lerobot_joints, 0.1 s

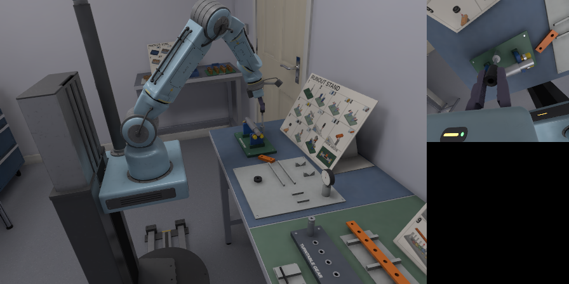R joints 5 37 41 107 -66 52 -111, 556 182 173, 26 -7 -96, -27 -96 0, 19. Torso joints 537. Base. Camera 165 -891 611, 13 88 -46, 98 -19 -8
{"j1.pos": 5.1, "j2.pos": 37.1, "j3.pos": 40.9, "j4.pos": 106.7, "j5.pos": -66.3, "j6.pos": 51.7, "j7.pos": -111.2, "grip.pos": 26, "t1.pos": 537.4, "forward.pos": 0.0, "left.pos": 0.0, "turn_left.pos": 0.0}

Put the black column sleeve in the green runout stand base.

{"j1.pos": 4.7, "j2.pos": 37.5, "j3.pos": 40.5, "j4.pos": 106.9, "j5.pos": -66.7, "j6.pos": 51.2, "j7.pos": -110.4, "grip.pos": 12, "t1.pos": 537.4, "forward.pos": 0.0, "left.pos": 0.0, "turn_left.pos": 0.0}
